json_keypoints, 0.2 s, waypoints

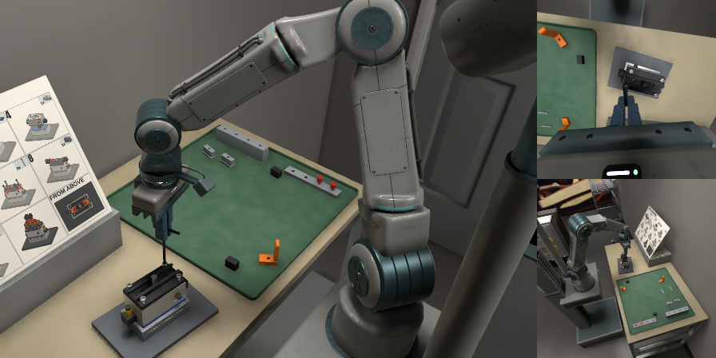R 439 125 198, 0 0 -100, -21 98 0, 4. Base. Camera -101 662 922, 41 -67 -62, -81 -58 8
{"arm": {"points": [439.6, 124.9, 317.8, 441.6, 113.1, 197.7, 436.5, 136.9, 197.8]}, "base": [0.0, 0.0, 0.000]}

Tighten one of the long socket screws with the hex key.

{"arm": {"points": [439.0, 125.8, 316.7, 437.8, 115.2, 196.7, 440.3, 135.1, 196.6]}, "base": [-0.1, 0.1, 0.000]}
